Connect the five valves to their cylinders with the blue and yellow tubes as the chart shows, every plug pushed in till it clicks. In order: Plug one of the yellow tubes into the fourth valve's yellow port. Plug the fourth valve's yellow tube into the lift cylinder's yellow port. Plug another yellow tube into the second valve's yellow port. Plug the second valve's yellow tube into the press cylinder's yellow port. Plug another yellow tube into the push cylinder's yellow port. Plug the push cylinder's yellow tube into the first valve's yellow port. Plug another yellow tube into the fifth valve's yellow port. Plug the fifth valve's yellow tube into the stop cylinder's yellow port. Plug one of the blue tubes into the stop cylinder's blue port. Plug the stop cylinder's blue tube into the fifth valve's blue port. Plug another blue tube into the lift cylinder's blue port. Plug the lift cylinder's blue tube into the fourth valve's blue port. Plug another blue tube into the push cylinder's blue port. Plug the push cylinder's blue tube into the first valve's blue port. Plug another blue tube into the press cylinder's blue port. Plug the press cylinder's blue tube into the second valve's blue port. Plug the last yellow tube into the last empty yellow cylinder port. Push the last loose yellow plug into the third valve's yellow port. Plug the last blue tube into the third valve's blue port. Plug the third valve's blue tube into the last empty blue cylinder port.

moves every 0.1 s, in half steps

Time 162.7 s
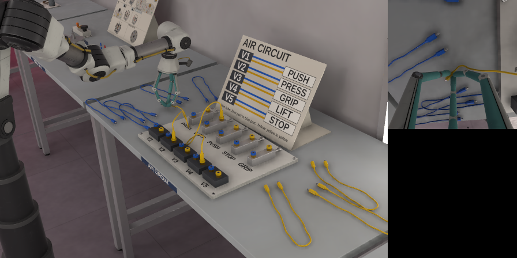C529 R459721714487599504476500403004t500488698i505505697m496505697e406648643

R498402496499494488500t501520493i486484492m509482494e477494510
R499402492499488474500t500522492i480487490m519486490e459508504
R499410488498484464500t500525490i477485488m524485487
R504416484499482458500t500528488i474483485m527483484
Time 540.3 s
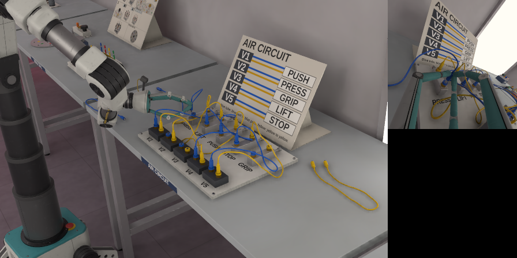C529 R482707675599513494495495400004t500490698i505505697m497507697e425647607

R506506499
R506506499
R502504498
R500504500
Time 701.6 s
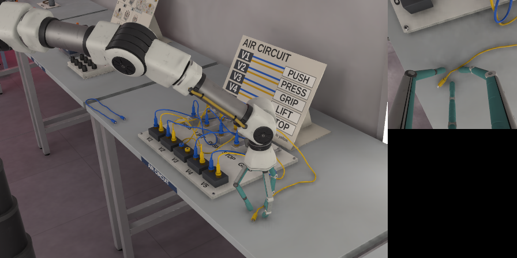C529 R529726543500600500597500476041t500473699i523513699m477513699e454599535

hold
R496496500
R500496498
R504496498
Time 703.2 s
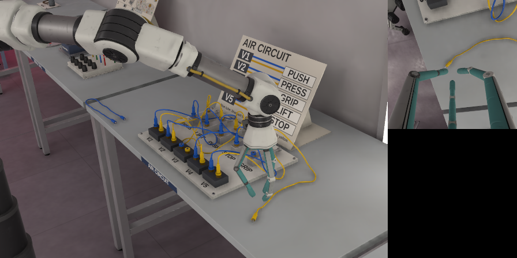C529 R528707535499600490599500483028t500481699i517510699m482511699e451589528

R484464478492494503500t500500501i500499500m499500500
R488470483494496501500t500509498i489494497m510494497
R489478489496498502500t500501500i499499500m501499500e498510496
R493484491t500505498i493496498m506497498e500514500
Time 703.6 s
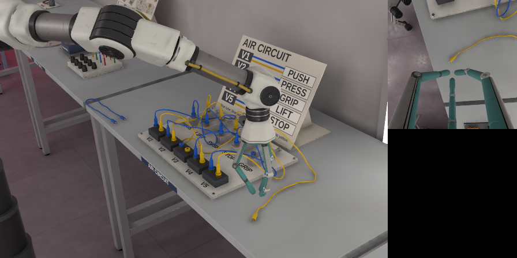C529 R526703532498599487599500485017t500485699i512507698m487508698e449586525

Rt500495501i505503502m497502502
hold
hold
R496496502
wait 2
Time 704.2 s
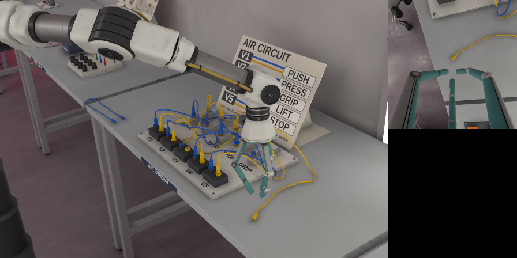C529 R526702532498599486599500485023t500482699i516509700m485509699e449586525

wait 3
R494496501
hold
R496496502
hold
hold
R495510506500504500500t500503500i497498500m502499500
R493526509500510500500t500504499i495497498m505497498
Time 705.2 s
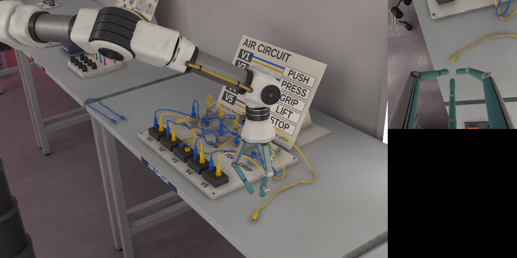C529 R526703532498599487599500485020t500483699i514508700m486508699e449586525

R492546515500520500500t500512496i484491494m516491494
R492560517500530500500t500502499i496498499m503498499
R492568519500536500500t500509497i488493496m511494496
R492572517500536500500t500495502i507504503m493505503
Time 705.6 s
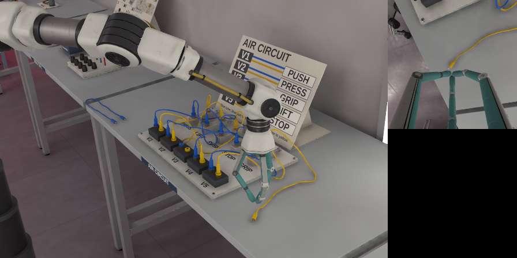C529 R525713535495599487595501469000t500492697i505502697m495502696e452591529

R492568515498528500500t500495503
R493560511t500494503
R493548507500508498500
R493540505
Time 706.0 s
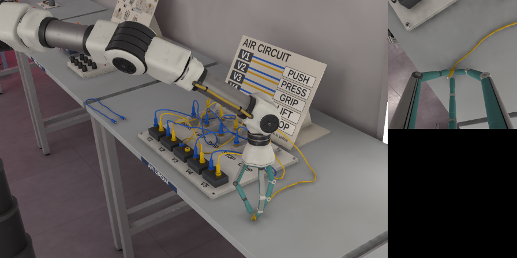C529 R525723536494599487591500460016t500485700i512507699m488507699e454598535

R494528501
R494520501
hold
Ri501502501
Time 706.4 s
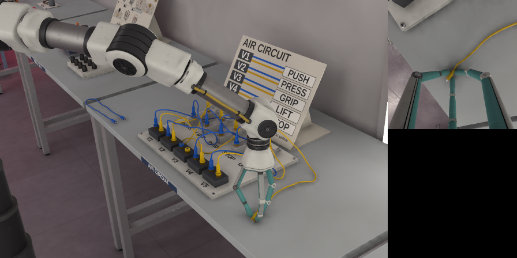C529 R525726537495599488591500459016t500485700i511506698m488508699e455601536

Ri498499501m503498501
hold
Rm499500500
Rt500505498i497498499m506496497
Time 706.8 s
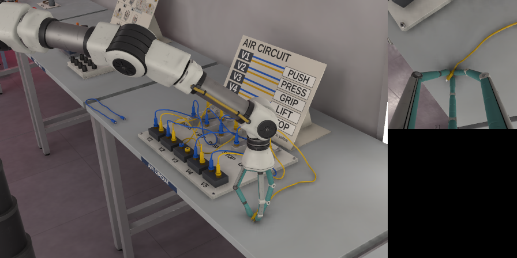C529 R525726537495599488591500459014t500485700i510505699m489507700e455601536

Rt500516494i484491493m519488491
Rt500526489i472484486m531481484
Rt500528488i469481483m529480484
R494504499i470480483m522480487
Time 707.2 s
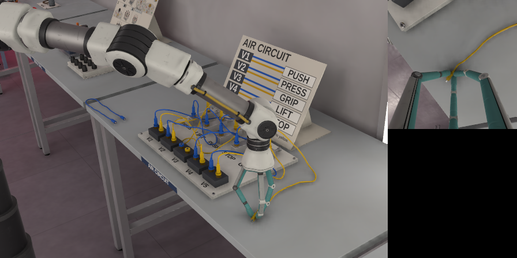C529 R525726537495599488591500459005t500488698i507505697m498506696e455601537

Ri471480483
Rm520479487
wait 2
R494492499i472479483
R494480499m519478487
R494462499
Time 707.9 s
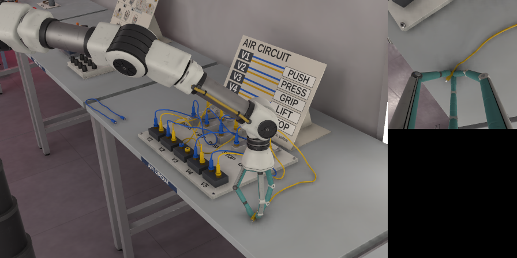C529 R525726537494599488591500459004t500488698i506504697m498505696e455601536

R494444499t500520493i481483489m511482493
R494438499t501519493i483484490m509483494
R494444501t501521492
R494456501i484484491
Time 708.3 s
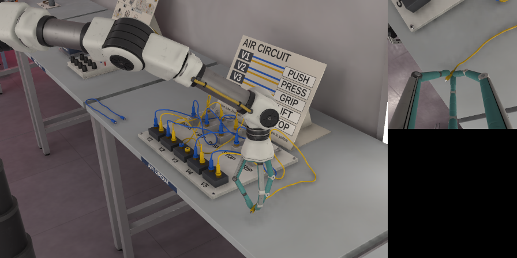C529 R525718537495599488591500459005t500487698i506504697m496504697e453595532

R494468499t500520493i481489491m518487491
R494480501
hold
hold
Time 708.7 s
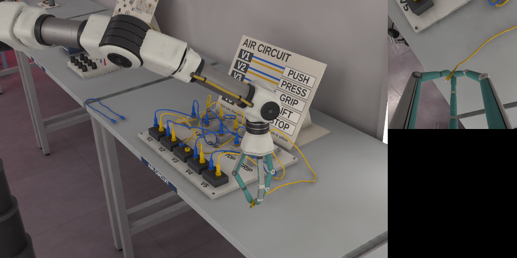C529 R525714537495599488591500459005t500488698i506505697m497505697e452593531

hold
R496496500
hold
R494488499502502498500
R492474499506504497500
R490450501513506491500
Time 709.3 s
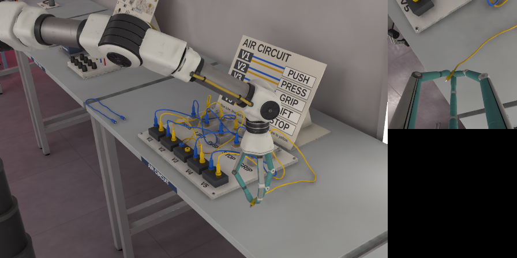C529 R525713537495599488591500459005t500488698i506505697m497506697e452592529

R483428506521508488500
R478408514530512483500e451436430
R469396525536514480500t500520492i479487489m519485489e437432419
R459392540539516478500t500523491i476485487m522483487e421432413
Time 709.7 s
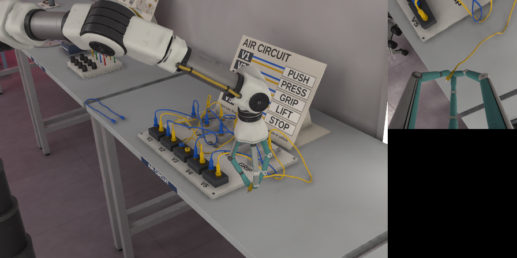C529 R523700540503600503589498454005t500488698i506505697m497506697e444580518

R454392555539516476500t500526489i472483485m525481485e417442416
R450394569539518474500t500527489i471482484m527481484e416450424
R449398581539516474500
R450404591539516474500m526480484
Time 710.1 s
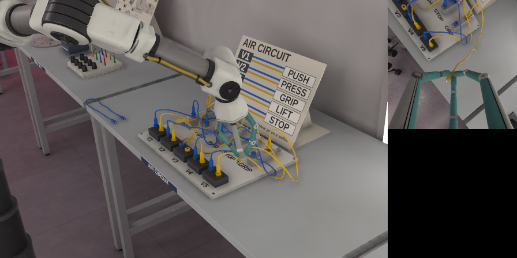C529 R517683551519596522583496445004t500488698i506505697m498506697e429568505

R451410601539516472500
R452418607537516472500
R451426613536514470500
R449438617536514470500
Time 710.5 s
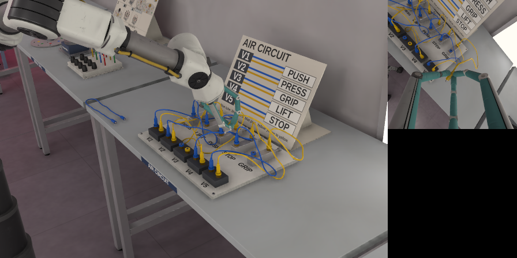C529 R511669569537585538577495437004t500488698i506505697m498506697e417563498

R446450621534514468500
R442466622534514466500
R436482622534514466500t500523491i474484486m522482487e544450555
R428504619534514464500t500525490i472483485m524481486e575474571
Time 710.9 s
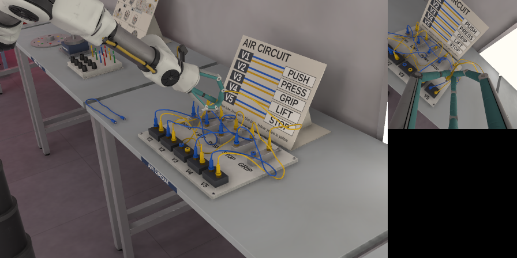C529 R503662589555568549571493430004t500488698i506505697m498506697e418553503

R421528610534514464500t500522491i475485487m521483488e595528565
R415552593532516461500t500525490i472483485m524481486e612592557
R413574577530516461500t500526489i471482483m526480484e624646560
R411592563526516461500
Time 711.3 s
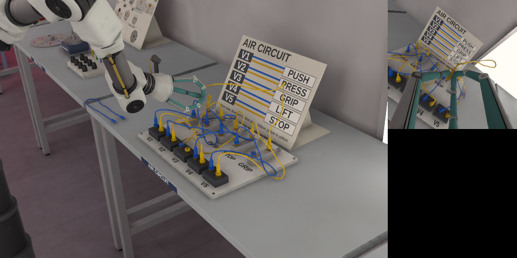C529 R491668606570546554564493423004t500488698i506505697m498506697e434562513

R414606551525516460500
R425612538523514460500m525480484
R441610524522514462500
R458602513517510470500
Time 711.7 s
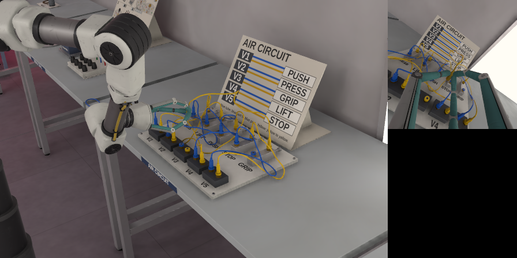C529 R480684613582523553556491418004t500488698i506505697m498506697e452596530

R475594505
R486584500t500523491i474484486m521482487
R494574499t500518493i480488490m515485491
R496558500
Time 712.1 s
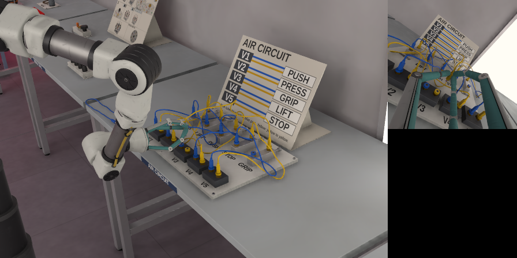C529 R478699613584513552553491416005t500488698i506505697m498506697e454615541

R498542500500502500500
R498526500
R496514500
hold
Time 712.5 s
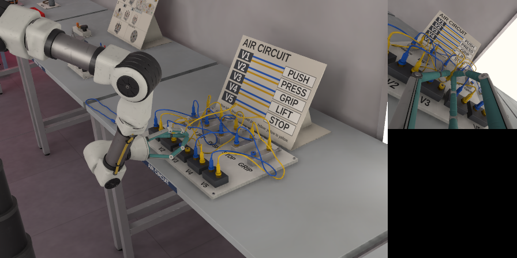C529 R478705613585513551553491416005t500488698i506505697m498506697e453620544

hold
hold
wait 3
R500498498
hold
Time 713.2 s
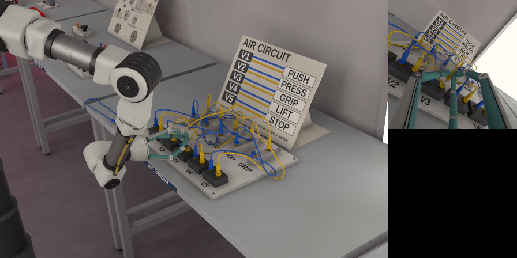C529 R478705613585514551553491416005t500488698i506505697m498506697e453620544

hold
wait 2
R496500500
R494504499502500500500
R494508499504500502500
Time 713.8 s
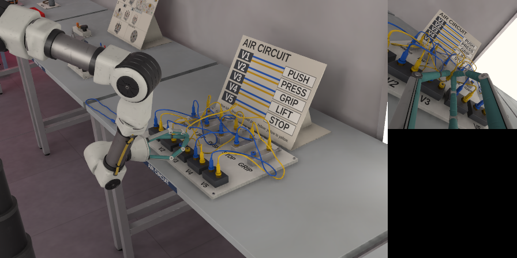C529 R478705613585514551553491415005t500488698i506505697m498506697e453621544

R494510497
R494510497504500502500
R494510497504500502500
R498508500
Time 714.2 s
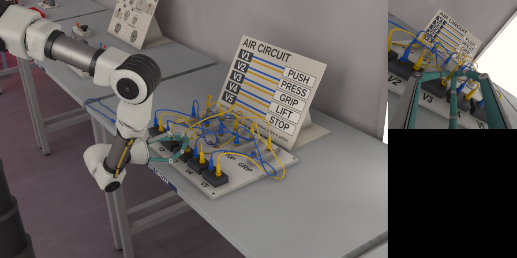C529 R477708613584514552553494415005t500488698i506505697m498506697e453622545

R504506502e503500508
R506504503
R506504503
R502506500
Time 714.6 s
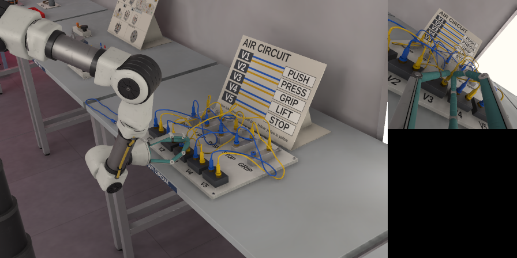C529 R478709613584514552553494415005t500488698i506505697m498506697e453623546

R500506500
R496508500
R496510500t500520492i479487489m517484490
R496512500t500523491i476485487m520482488
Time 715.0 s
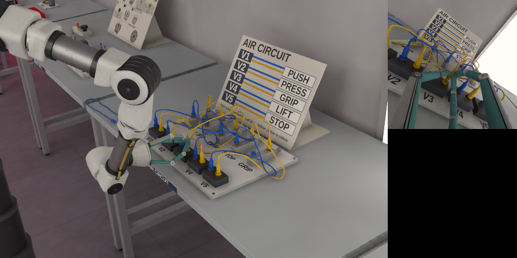C529 R478710613584513552553494415005t500488698i506505697m498505697e453624547

R496514498t500525490i472483485m523480486
R496514498t500527489i470482483m524479485
R496516498
R496516496m522479485
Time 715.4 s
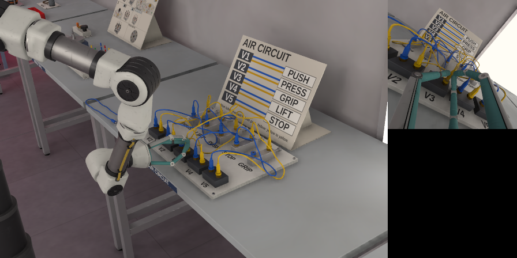C529 R478711613585513552553495415005t500488698i507504697m499505696e453625547

R494516495
R497516494
R500514496
R500512498
